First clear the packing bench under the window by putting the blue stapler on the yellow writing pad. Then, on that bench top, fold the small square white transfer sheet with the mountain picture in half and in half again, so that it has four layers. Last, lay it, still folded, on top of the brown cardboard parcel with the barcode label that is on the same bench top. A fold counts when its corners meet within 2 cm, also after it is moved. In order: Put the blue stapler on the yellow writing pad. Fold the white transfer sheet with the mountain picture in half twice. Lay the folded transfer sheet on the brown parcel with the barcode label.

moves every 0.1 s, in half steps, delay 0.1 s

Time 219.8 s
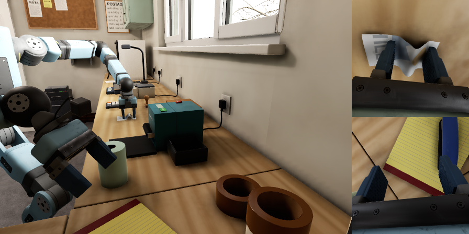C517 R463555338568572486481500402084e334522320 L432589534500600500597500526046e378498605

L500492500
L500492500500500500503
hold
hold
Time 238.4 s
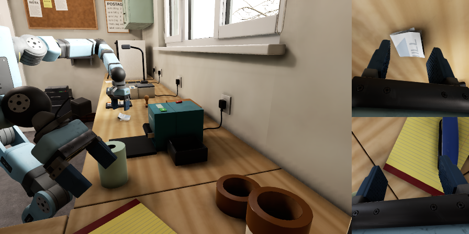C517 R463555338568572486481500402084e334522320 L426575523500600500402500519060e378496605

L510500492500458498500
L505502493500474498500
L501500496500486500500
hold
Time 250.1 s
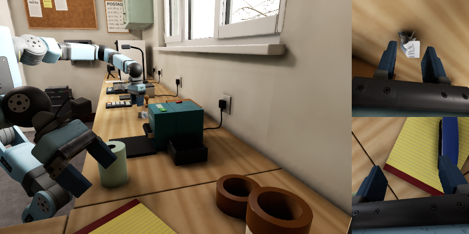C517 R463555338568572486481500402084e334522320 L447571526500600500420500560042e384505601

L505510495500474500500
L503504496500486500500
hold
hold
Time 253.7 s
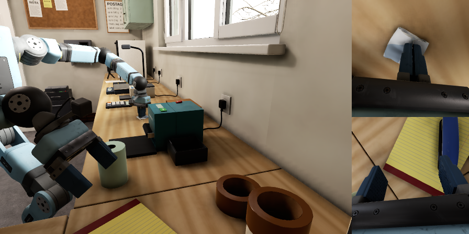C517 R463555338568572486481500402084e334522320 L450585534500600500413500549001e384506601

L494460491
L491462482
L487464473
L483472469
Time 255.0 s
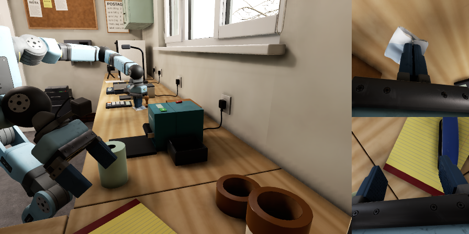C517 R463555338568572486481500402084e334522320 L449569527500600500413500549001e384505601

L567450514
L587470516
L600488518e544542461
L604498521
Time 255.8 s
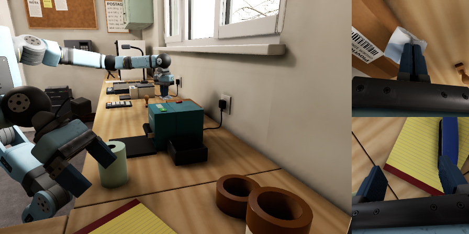C517 R463555338568572486480500402084e334522320 L488559534499600500413500549001e403521582

L573520513
L547532509
L525536507
L510532502
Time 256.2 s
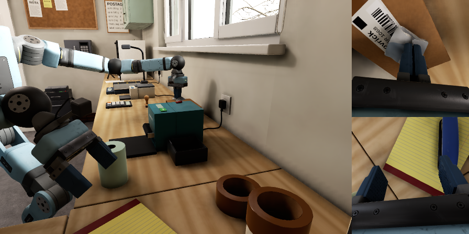C517 R463555338568572486480500402084e334522320 L502564537499600500413500549001e409524572

L502528500
L500522500
hold
hold
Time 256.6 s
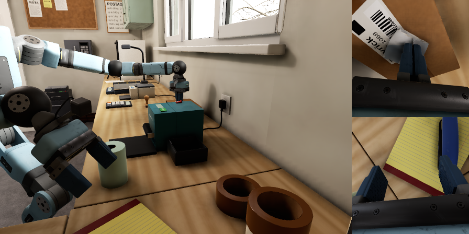C517 R463555338568572486481500402084e334522320 L503568537500600500413500549001e409525572

L500506500
hold
L500504500500500500514
hold
hold
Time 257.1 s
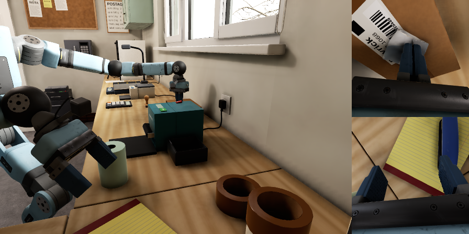C517 R463555338568572486481500402084e334522320 L503569537500600500413500549013e409526572

hold
hold
L500504500
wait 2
L500498500500500502504
L500490500
L500482500
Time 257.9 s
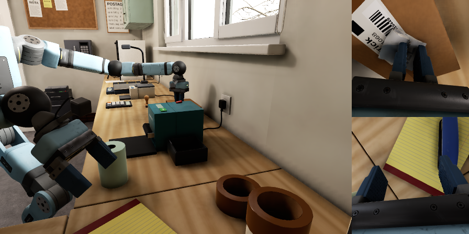C517 R463555338568572486481500402084e334522320 L502568537500600500413500549019e409525572

L498474498
L497464493e501480506
L494458489e501480506
L485456479
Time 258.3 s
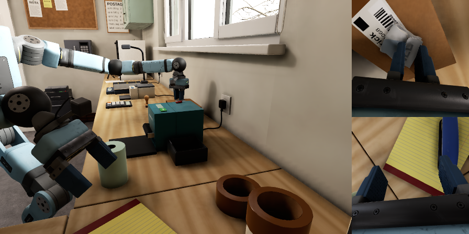C517 R463555338568572486480500402084e334522320 L502560536500600500413500549019e409522573

L478458465
L476462463
L478470465
L487484481
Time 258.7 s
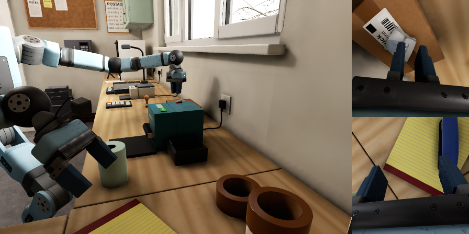C517 R463555338568572486481500402084e334522320 L497552528500600500413500549019e409521574

L497496495
L500500500
hold
L498498498500500500540
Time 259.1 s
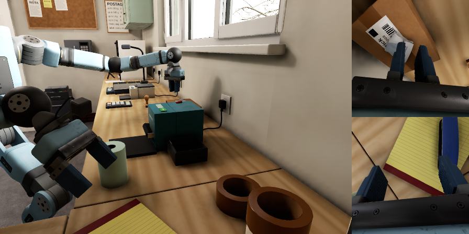C517 R463555338568572486481500402084e334522320 L496552527500600500413500549019e409521574

L494486491500500500540
L490472486500500500540
L487466483500500500540
L487468483500500500537
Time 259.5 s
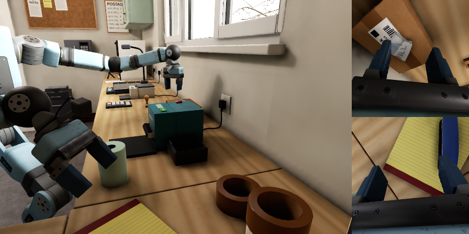C517 R463555338568572486481500402084e334522320 L494547525500600500413500549076e409520574

L492480490
hold
hold
hold
hold
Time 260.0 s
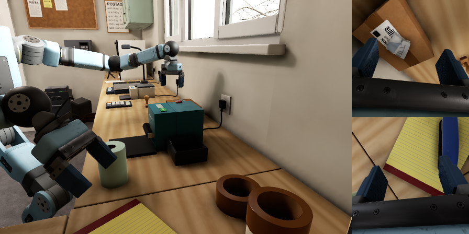C517 R463555338568572486481500402084e334522320 L493544523500600500413500549094e409519574

hold
L512514510500508500460
L524526523500516500460
L533536532500520500460
L538540537500522500460
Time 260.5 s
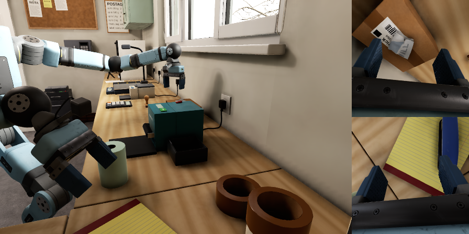C517 R463555338568572486481500402084e334522320 L499550529499600500419499559054e410520573

L540542538500522498481
L538542537500522498500
L531542532500520500500
L522542522500514500500
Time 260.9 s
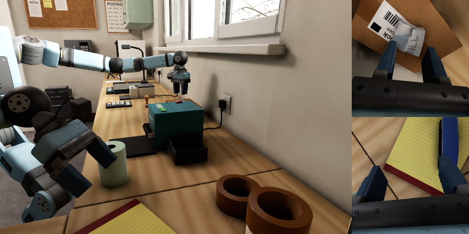C517 R463555338568572486480500402084e334522320 L506558536499600500429500570043e412522569

L514542513500508498500
L505540505
L502532502
L500522500
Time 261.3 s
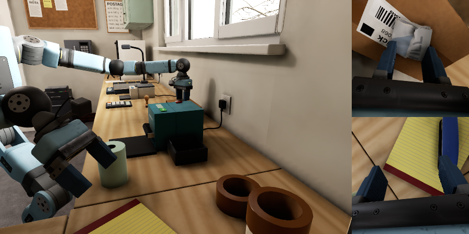C517 R463555338568572486481500402084e334522320 L508567537500600500431500573043e412525568

L500518500
L500516500500500500497
L500512500500500500490
L500506500500500500490
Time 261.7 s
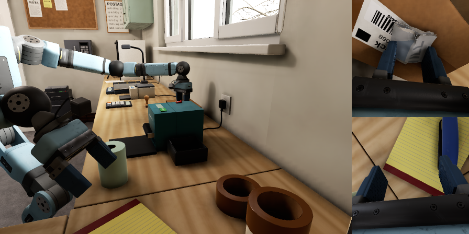C517 R463555338568572486481500402084e334522320 L508569537501600500431501573037e412526567

L500506500500500502506
Le502494500
hold
hold
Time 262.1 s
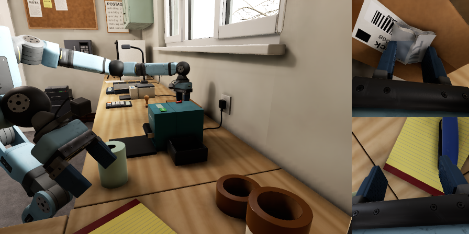C517 R463555338568572486481500402084e334522320 L508569537500600499431501573043e412525568

hold
L500506500502500500490
hold
hold
hold
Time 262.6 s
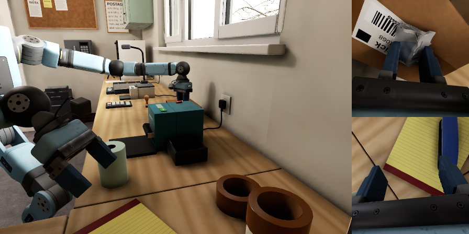C517 R463555338568572486481500402084e334522320 L508569537500600500431500573033e412525568

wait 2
L500500502500500502505
L500492502
L500482500
L500472498
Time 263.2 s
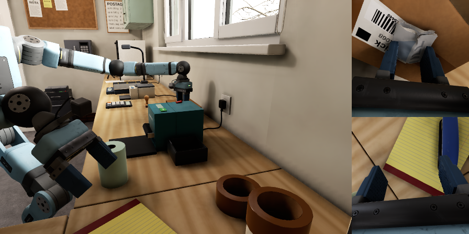C517 R463555338568572486481500402084e334522320 L508568537500600500431500573038e412524568

L498466498
L496470497
L496482497
hold
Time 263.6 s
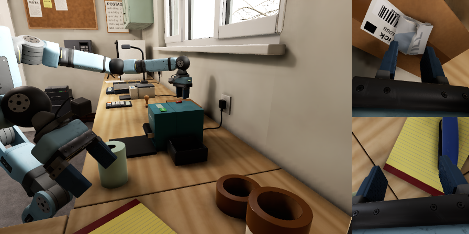C517 R463555338568572486481500402084e334522320 L507561537500600500431500573038e412522568

hold
hold
L491490492500500500540
L480478484500500500540
L470466476500500498540
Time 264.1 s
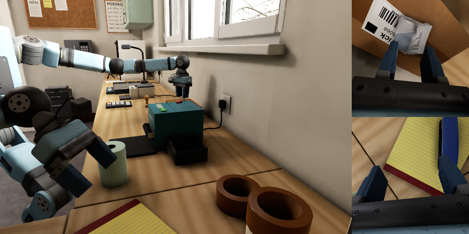C517 R463555338568572486481500402084e334522320 L506560536500600500431500573038e412522570

L465458471500500500540
L463456469500500500526
L465458469
L470466472
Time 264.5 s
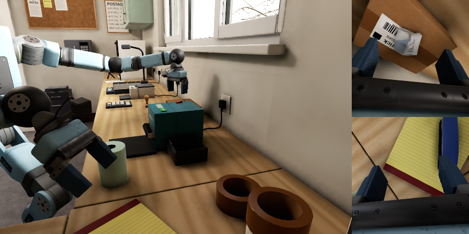C517 R463555338568572486481500402084e334522320 L497550529501600500431500573094e409520574

L477474480
L488486490
hold
L500500500
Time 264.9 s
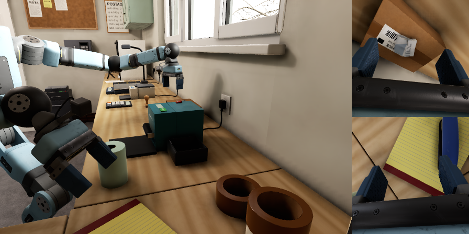C517 R463555338568572486481500402084e334522320 L494546526500600500431500573094e409519575

L500500500
hold
hold
hold
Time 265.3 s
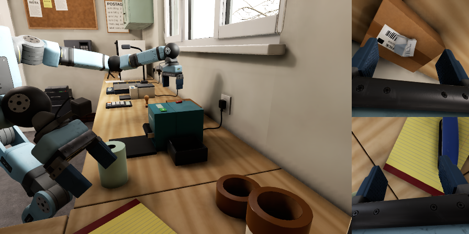C517 R463555338568572486481500402084e334522320 L494546526500600500431500573094e409519575

hold
hold
hold
hold
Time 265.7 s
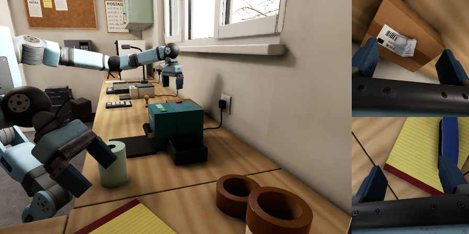C517 R463555338568572486481500402084e334522320 L494546526500600500431500573094e409519575

done
